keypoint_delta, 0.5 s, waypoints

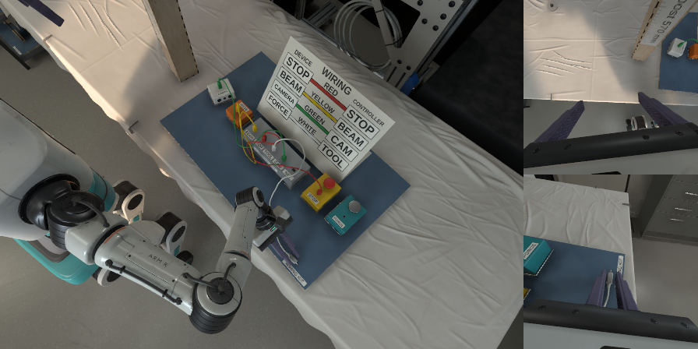R 95 933 82, 49 71 -51, -72 0 -69, 22. L -634 612 739, 16 96 24, 83 0 -56, 128. Base. Camera 976, 0 93 36, 100 0 0

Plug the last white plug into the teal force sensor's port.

R500513500486501485517501515 L500500500 B500500500
